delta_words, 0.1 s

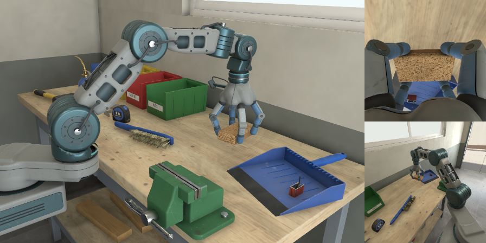R 177 400 991, 4 100 2, 100 -4 7, 87, tips 0 -52 157, 53 0 157, 0 54 157, -55 0 157. Camera 1404, 1 35 94, 100 -2 0

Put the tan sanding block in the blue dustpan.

R right 21 up 11 near 20 cw 7 close 15t500513498i482500496m500481497r520500496
